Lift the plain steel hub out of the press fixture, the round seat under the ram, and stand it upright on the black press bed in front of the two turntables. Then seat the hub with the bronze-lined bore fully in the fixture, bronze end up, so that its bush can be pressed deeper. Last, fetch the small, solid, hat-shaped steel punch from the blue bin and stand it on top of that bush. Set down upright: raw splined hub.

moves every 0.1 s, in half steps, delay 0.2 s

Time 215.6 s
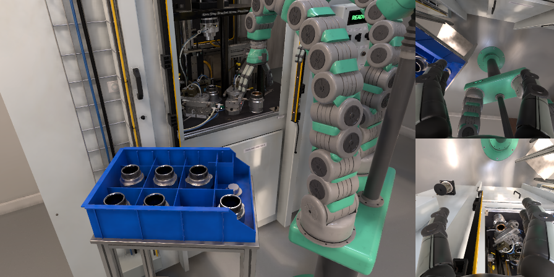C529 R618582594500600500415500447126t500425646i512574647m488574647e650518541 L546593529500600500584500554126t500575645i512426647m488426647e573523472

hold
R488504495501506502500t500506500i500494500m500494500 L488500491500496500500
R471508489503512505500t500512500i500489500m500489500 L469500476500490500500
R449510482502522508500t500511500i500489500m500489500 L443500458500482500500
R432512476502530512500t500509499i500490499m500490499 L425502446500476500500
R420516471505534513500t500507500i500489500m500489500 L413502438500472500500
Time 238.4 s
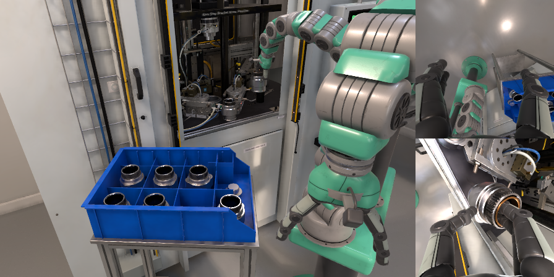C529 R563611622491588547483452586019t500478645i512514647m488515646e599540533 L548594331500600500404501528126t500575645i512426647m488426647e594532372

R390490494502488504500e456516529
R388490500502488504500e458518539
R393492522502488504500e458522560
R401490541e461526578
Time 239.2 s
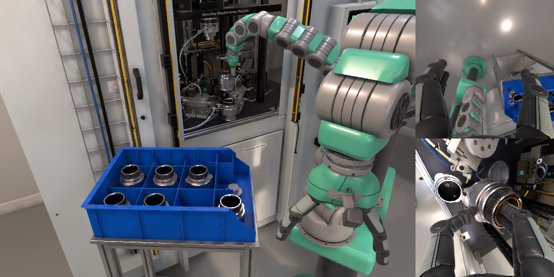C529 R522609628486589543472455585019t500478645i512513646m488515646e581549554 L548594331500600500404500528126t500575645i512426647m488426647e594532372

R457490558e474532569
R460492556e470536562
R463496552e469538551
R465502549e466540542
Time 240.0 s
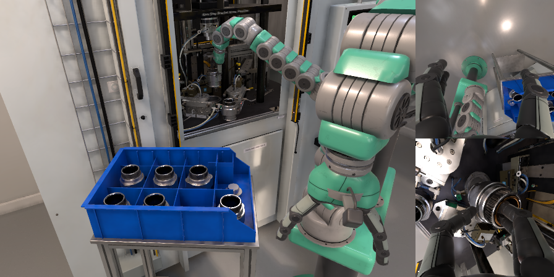C529 R506612650485589543472455585019t500478645i512513646m488515646e568568587 L548594331500600500404500528126t500575645i512426647m488426647e594532372

R491556516
R497546506
R500532500
R504518500
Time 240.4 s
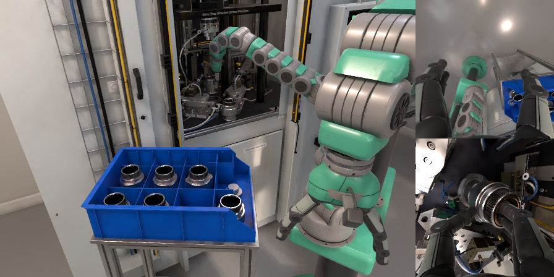C529 R503625657485589543472454584019t500478644i512513647m488515646e564577591 L548594331500600500404500528126t500575645i512426647m488426647e594532372

hold
hold
hold
hold
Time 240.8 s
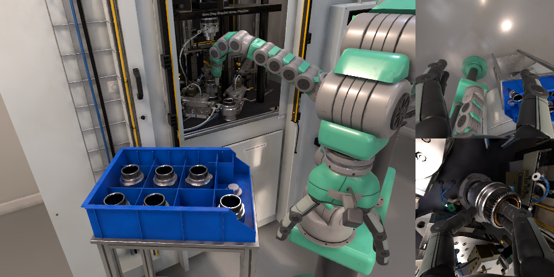C529 R503630657485589543472454584019t500478644i512513647m488515646e565576590 L548594331500600500404500528126t500575645i512426647m488426647e594532372

hold
R501490497
R500492496
R500494496
R501496497
R502500499
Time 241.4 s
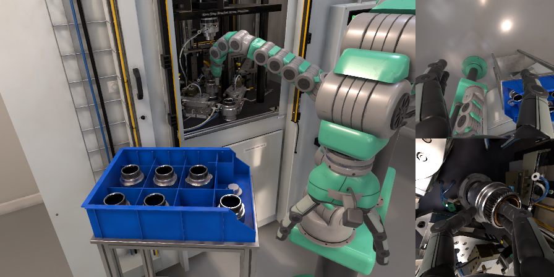C529 R503630657485589543472454584019t500478644i512513647m488515646e565575589 L548594331500600500404500528126t500575645i512426647m488426647e594532372

R502500499
R501502497
R501500497
R501502497
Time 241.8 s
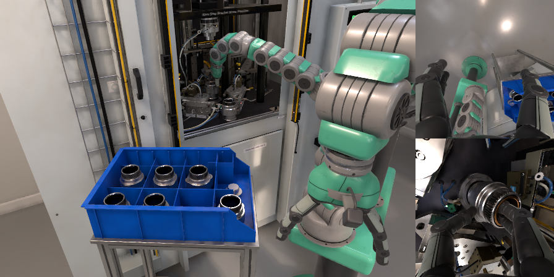C529 R503632657485589543472454584019t500478644i512513647m488515646e565575589 L548594331500600500404500528126t500575645i512426647m488426647e594532372

R501500497
R501502497
R501502497
R501502497
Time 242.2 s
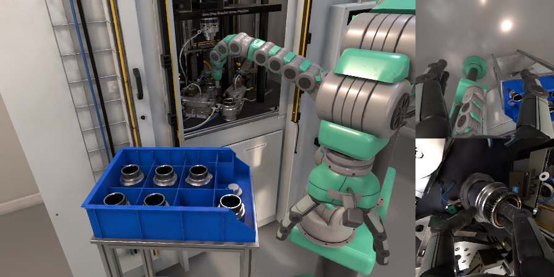C529 R503635657485589543472454584019t500478644i512513647m488515646e565575589 L548594331500600500404500528126t500575645i512426647m488426647e594532372

R500500496
R500500496
R501500497
R501500497
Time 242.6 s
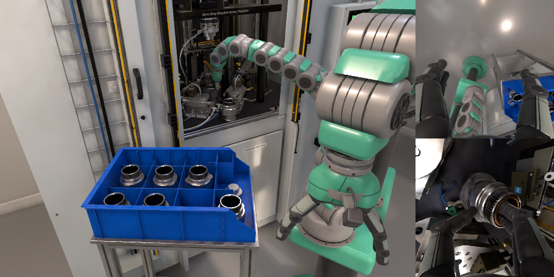C529 R503637657485589543472454584019t500478644i512513647m488515646e565576588 L548594331500600500404500528126t500575645i512426647m488426647e594532372

R501500497
R500500496
R501502497
R501502497
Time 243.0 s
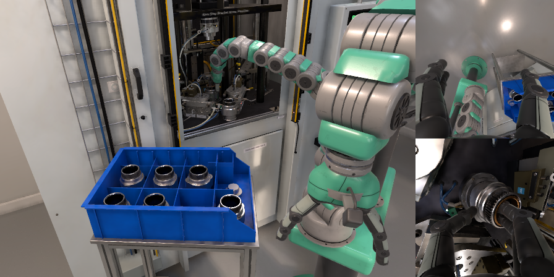C529 R503639657485589543472454584019t500478644i512513647m488515646e565576588 L548594331500600500404500528126t500575645i512426647m488426647e594532372

R501502497
R501500497
R501502497
R501504497
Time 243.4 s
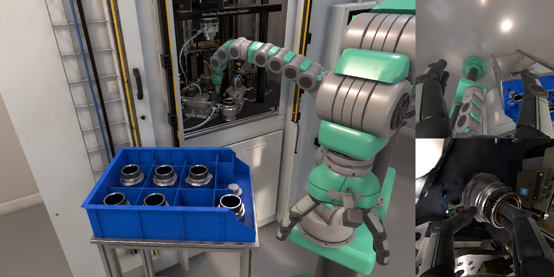C529 R503642657485589543472454584019t500478644i512513647m488515646e564577588 L548594331500600500404500528126t500575645i512426647m488426647e594532372

R501508497
R500490500500500500500
R500488500
R500490500503500501500t500519493i500481492m500483493
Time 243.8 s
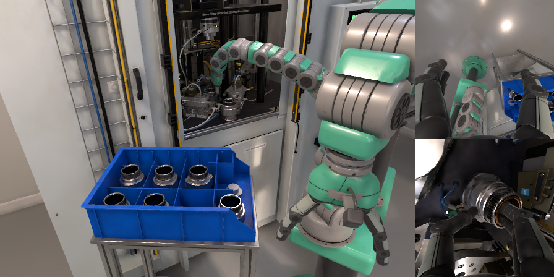C529 R503643656484589544472454584018t500480644i512514646m488517646e565576587 L548594331500600500404500528126t500575645i512426647m488426647e594532372

hold
hold
hold
R500502500t500513495i500489495m500490496
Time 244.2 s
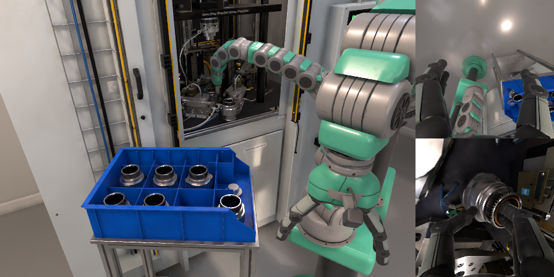C529 R503642657485589543472455585019t500479644i512514647m488516646e564577588 L548594331500600500404500528126t500575645i512426647m488426647e594532372

R500502500505500502500t500502499i500498499m500498499
Rt500499500i500501500m500501500
Rt500499500i500502500m500502500
Rt500498501i500502500m500502500
Rt500498500i500502499m500502499
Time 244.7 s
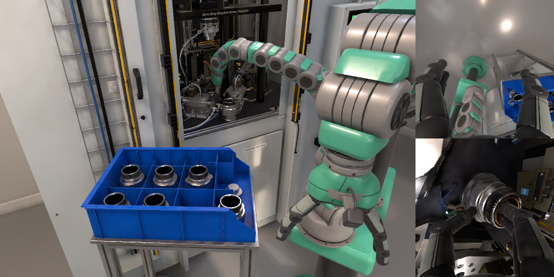C529 R503642657484588544472453584021t500477644i512515647m488517647e565576587 L548594331500600500404500528126t500575645i512426647m488426647e594532372

Rt500492500i500511499m500510499
Rt500484500i500521499m500517499
Rt500486501i500522499m500518500
Rt500493501i500511500m500509500
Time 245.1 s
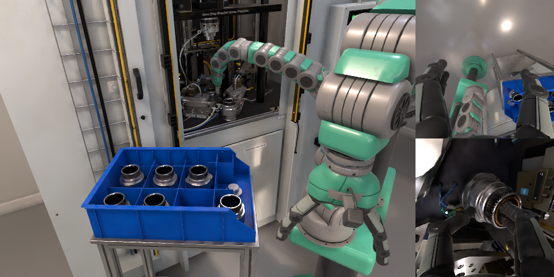C529 R503642657484588544472453584029t500474644i512519646m488521646e565576587 L548594331500600500404500528126t500575645i512426647m488426647e594532372

Rt500501500i500502500m500502500
Rt500503500
Ri500498500
hold
R500494500
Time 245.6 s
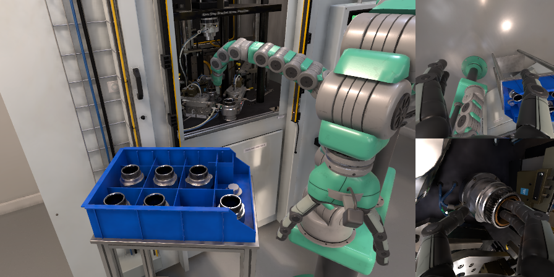C529 R503642657484588545472453584055t500463645i512536646m488535646e565576587 L548594331500600500404500528126t500575645i512426647m488426647e594532372

R500478500
R499460498
R502442495
R509430488
